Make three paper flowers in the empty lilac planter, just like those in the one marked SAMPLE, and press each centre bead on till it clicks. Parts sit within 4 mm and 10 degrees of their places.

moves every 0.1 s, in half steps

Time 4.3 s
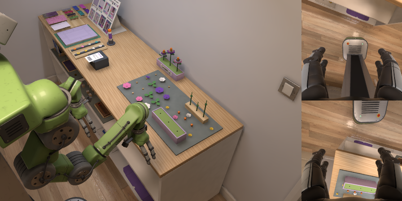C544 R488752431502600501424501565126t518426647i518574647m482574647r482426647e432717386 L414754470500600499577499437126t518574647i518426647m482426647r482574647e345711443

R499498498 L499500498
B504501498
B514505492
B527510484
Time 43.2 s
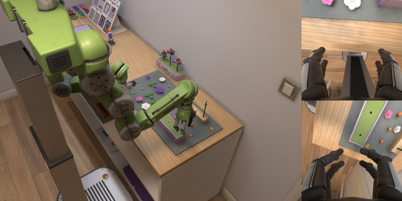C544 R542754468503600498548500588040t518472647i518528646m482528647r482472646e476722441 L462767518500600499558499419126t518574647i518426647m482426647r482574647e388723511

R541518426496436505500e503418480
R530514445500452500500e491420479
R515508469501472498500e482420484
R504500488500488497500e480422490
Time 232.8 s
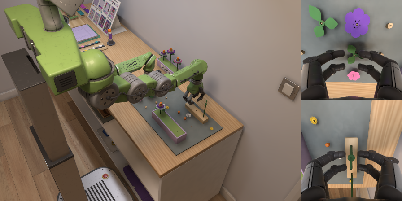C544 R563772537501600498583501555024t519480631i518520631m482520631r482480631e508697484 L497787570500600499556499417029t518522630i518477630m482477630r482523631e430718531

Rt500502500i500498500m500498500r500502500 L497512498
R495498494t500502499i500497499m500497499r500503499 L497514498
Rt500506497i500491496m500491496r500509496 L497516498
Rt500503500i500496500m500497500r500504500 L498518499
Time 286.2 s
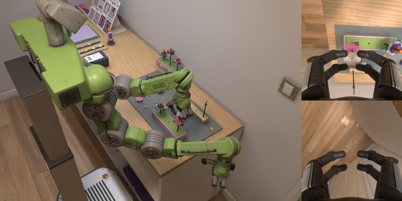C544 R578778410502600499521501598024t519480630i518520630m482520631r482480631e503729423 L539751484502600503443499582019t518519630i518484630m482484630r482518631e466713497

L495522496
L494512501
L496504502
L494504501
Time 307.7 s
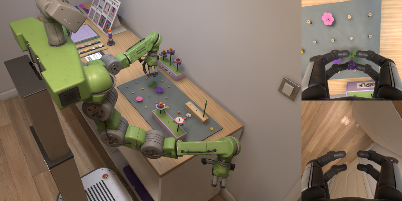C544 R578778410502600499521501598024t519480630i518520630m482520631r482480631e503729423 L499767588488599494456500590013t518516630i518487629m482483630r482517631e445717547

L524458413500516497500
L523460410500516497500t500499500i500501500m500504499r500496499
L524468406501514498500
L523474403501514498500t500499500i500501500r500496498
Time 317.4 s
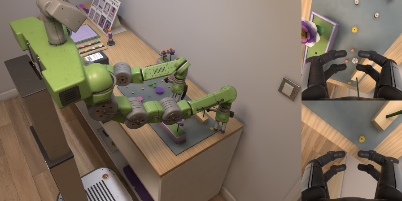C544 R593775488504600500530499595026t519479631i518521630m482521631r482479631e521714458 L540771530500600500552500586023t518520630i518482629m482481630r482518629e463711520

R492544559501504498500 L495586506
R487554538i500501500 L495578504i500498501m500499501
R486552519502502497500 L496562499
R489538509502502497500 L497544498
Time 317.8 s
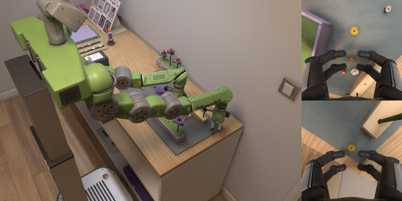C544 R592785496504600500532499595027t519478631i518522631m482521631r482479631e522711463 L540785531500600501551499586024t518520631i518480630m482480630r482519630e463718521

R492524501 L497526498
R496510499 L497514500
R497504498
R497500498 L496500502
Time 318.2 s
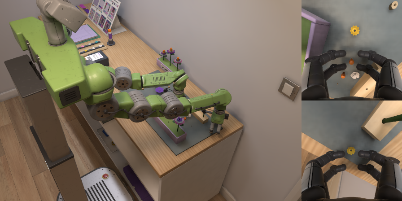C544 R592789496505600500533498595028t519478631i518522631m482521631r482479631e522711464 L540789531501600501551499586024t518520631i518480630m482480631r482519630e463719521

hold
hold
hold
hold
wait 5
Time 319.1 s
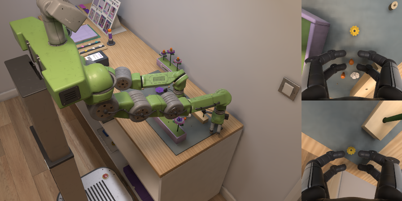C544 R592789496505600500533498595028t519478631i518522631m482521631r482479631e522711463 L540789531501600501551499586024t518520631i518480630m482480631r482519630e463719521

R491496496 L496498499
hold
R492496497
hold
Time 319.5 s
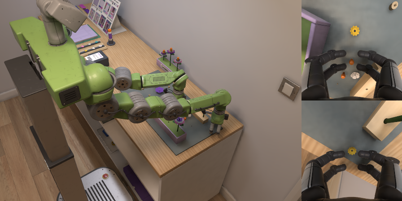C544 R591789495505600500533498595028t519478631i518522631m482521631r482479631e521713463 L540789531501600501551499586024t518520631i518480630m482480631r482519630e463719520

hold
L497502500
R496500499 L497506500
R496502499 L497508500
L496510502
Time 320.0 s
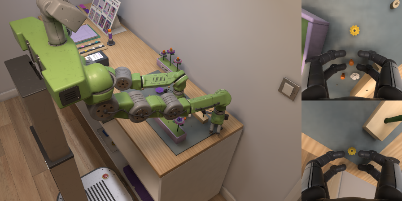C544 R591789496505600500533498595028t519478631i518522631m482521631r482479631e522712463 L540790531501600501551499586024t518520631i518480630m482480631r482519630e463719521

R494500498 L496514502
R494502498 L497514500
R493502500 L497510498
R494500501 L496506499
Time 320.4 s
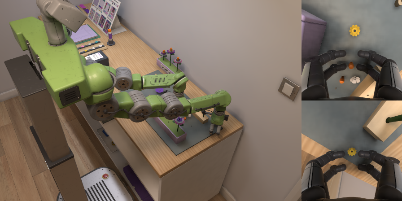C544 R591790496505600500533498595028t519478631i518522631m482521631r482479631e522711463 L540793531501600501551499586024t518520631i518480630m482480631r482519630e464719521

hold
hold
L497498500
hold
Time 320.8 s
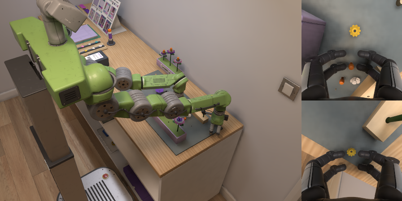C544 R591791496505600500532498595028t519478631i518522631m482521631r482479631e522711464 L540794531501600501551499586024t518520631i518480630m482480631r482519630e464720521

hold
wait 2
R492498497t500502499i500498499m500498499r500502499
Rt500503498i500496498m500496498r500504498
R494498498t500501499i500499499m500498499r500502499
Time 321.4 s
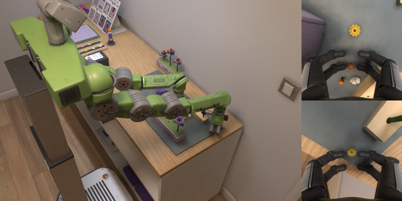C544 R591791496505600500533498595024t519480630i518520630m482520630r482480630e522711463 L540794531501600501551499586024t518520631i518480630m482480631r482519630e464719521

Rt500502499i500498499m500498499r500502499
Rt500503501i500497501m500497501r500503501
Rt500504501m500496501r500504501
Rt500504501i500497501m500496501r500504501
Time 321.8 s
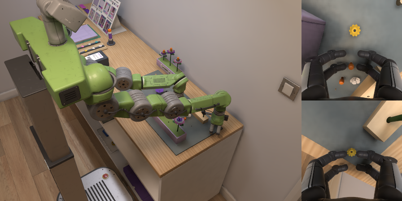C544 R591791496505600500533498595018t519483630i518517630m482517630r482483630e522711464 L540794531501600501551499586024t518520631i518480630m482480631r482519630e464719521

Rt500503500i500496500m500495500r500504500
Rt500503500i500496500r500503500
Rt500500499i500498499m500499499r500501499
Rm500499499r500502499
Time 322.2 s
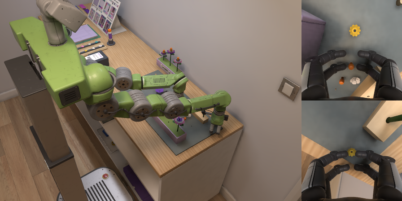C544 R591791496505600500533498595014t519485631i518516631m482512630r482487630e522711464 L540794531501600501551499586024t518520631i518480630m482480631r482519630e464719521

Rt500502499i500496498m500498499r500503499
hold
Ri500497499
hold
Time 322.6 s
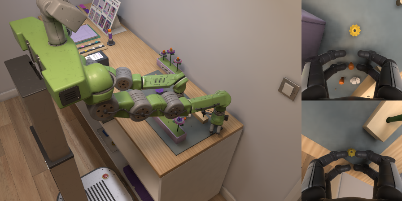C544 R591791496505600500533498595014t519485630i518515630m482511629r482490629e522711464 L540794531501600501551499586024t518520631i518480630m482480631r482519630e464719521

hold
Lt500495500i500505500m500505500r500495500
hold
Lt500495500i500505500m500505500r500495500
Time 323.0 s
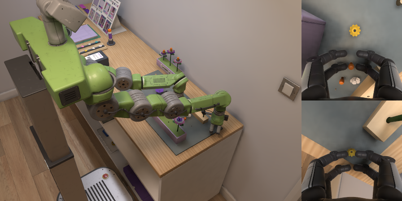C544 R591791496505600500533498595014t519485630i518515630m482511629r482490629e522711464 L540794531501600501551499586017t518516631i518483630m482483631r482516630e464719521

Lt500497500i500505500m500505500r500495500
Lt500497500i500505500m500505500r500495500
Lt500497500i500505500m500500499r500500501
Lt500497500i500505500m500500499r500501500
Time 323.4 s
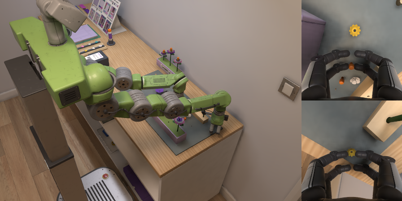C544 R591791496505600500533498595014t519485630i518515630m482511629r482490629e522711464 L540794531501600501551499586008t518512631i518489630m482486631r482513631e464719521

Lt500496500i500505500
Lt500496500i500505500r500500499
Lt500496500i500504500
Lt500496500
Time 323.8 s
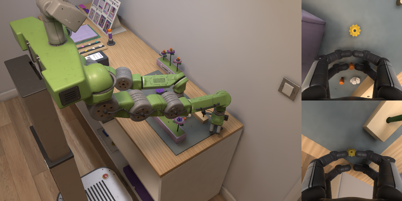C544 R591791496505600500533498595014t519485630i518515630m482511629r482490629e522711464 L540794531501600501551499586000t518508631i518494631m482486631r482514631e464719521

Lt500501499i500501499r500499499
Lt500499498i500504497m500504498r500495498
Lt500498497i500506496m500505497r500494497
Li500505497m500505498
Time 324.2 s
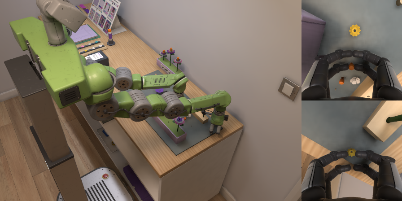C544 R591791496505600500533498595014t519485630i518515630m482511629r482490629e522711464 L540794531501600501551499586000t518508630i518495630m482486630r482513630e464719521

hold
Lt500498499
hold
hold
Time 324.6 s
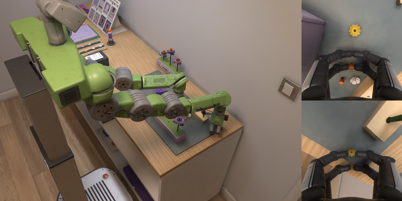C544 R591791496505600500533498595014t519485630i518515630m482511629r482490629e522711464 L540794531501600501551499586000t518508630i518495630m482487630r482513630e464719521

R493496500
R493494500
R493490500
R494488498
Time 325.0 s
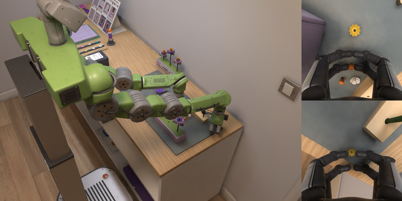C544 R591790496505600500533498595014t519485631i518515630m482511629r482490629e522712463 L541794531501600501551499586000t518508630i518495630m482487630r482513630e464719521

R494488498
hold
R496492499
hold
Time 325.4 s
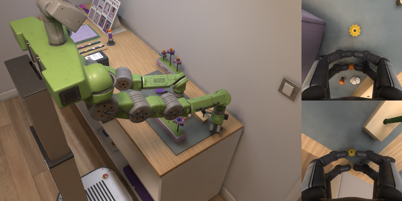C544 R591789496505600500532498595014t519485631i518515630m482511629r482490629e521712463 L540794531501600501551499586000t518508630i518495630m482487630r482513630e464719521

hold
hold
R493484500
R493470500
R492452497
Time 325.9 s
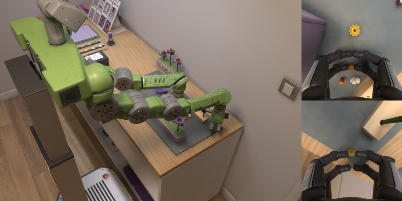C544 R591787496505600501533498595014t519485631i518515630m482511629r482490629e521713463 L541794531501600501551499586000t518508630i518495630m482487630r482513630e464719521

R491438496498496499500
R485426489
R475424484498496499500
R464428474500496500500
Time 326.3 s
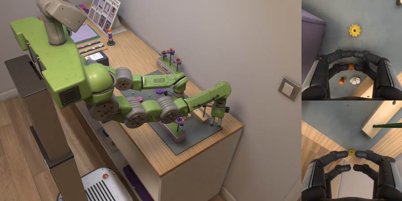C544 R589773494506600500530498595014t519485631i518515630m482511629r482490629e517717461 L541794531501600501551499586000t518508630i518495630m482487630r482513630e464719521

R455436467500494500500
R453438463498494499500
R450442464498494499500
R446444466
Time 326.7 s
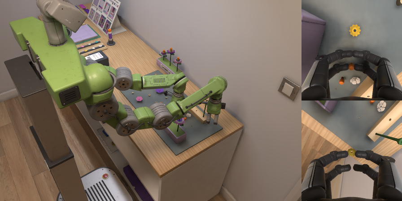C544 R580760487509600501527497596014t519485631i518515630m482511629r482490629e509722456 L540794531501600501551499586000t518508630i518495630m482487630r482513630e464719521

R442450468497496500500
R434456475497494500500
R427466481497494500500
R420476491497496500500
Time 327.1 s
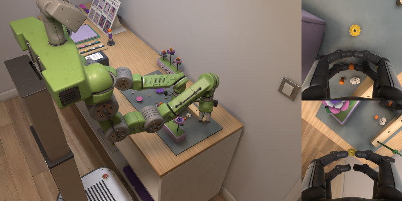C544 R567751481510599501523496597013t519486631i518515630m482511629r482490629e499722452 L540794531501600501551499586000t518508630i518495630m482487630r482513630e464719521

R415482498497496500500
R416484500497494500500
R420484498
R425486497499496502500
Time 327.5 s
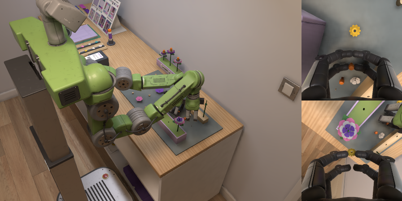C544 R551748481511599501520497598013t519486631i518515630m482511629r482490629e485721448 L540794531501600501551499586000t518508630i518495630m482487630r482513630e464719521

R434490499
R456506500e462484487 Le502500501
R477522501
R492524501
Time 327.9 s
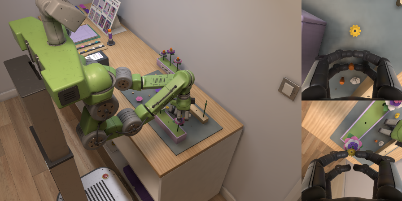C544 R542749481511599501519497598013t519486631i518515630m482511629r482490629e477719445 L540794531501600501551499586000t518508630i518495630m482487630r482513630e464719521

R496514502
hold
R496502502
hold
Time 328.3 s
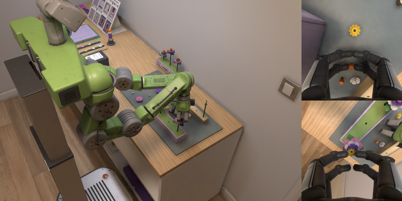C544 R542751481510599501519497598013t519486631i518515630m482511629r482490629e477721445 L540794531501600501551499586000t518508630i518495630m482487630r482513630e464719521

hold
hold
hold
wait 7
R500500500
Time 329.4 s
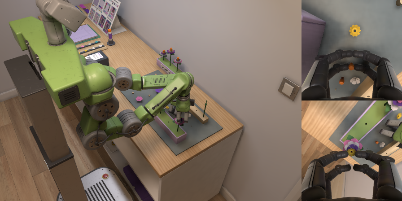C544 R542751481510599501519497598013t519486631i518515630m482511629r482490629e477721445 L540794531501600501551499586000t518508630i518495630m482487630r482513630e464719521

R502500501
hold
hold
hold
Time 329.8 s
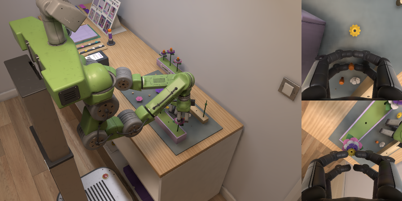C544 R542751481510599501519497598013t519486631i518515630m482511629r482490629e477721445 L540794531501600501551499586000t518508630i518495630m482487630r482513630e464719521

R496500502498496499500
R495500504498492499500
R495500504
hold
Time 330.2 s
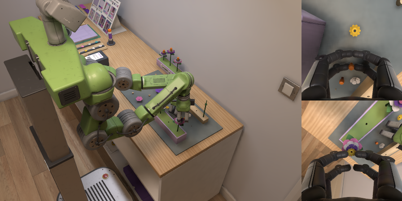C544 R542752482511599500516498599013t519486631i518515630m482511629r482490629e477721446 L540794531501600501551499586000t518508630i518495630m482487630r482513630e464719521

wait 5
R497500500
R497502500
R497504500
R497504500
